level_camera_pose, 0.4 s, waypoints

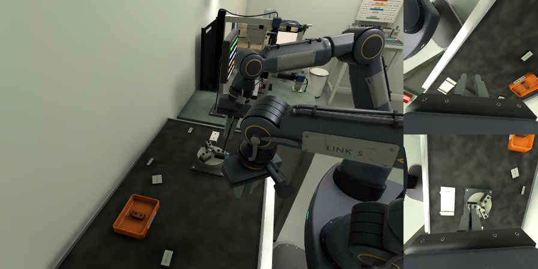R 96 430 572, -16 98 -10, -98 -15 11, 4. L 110 425 346, 0 99 17, -94 5 -33, 20. Base. Camera 1530, 2 60 80, 100 -3 0
R524607393484598490402485511004 L528606337500599517406505467020 B500500500

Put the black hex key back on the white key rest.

R536610388470585457428450451000 L535604353507587549400507501020
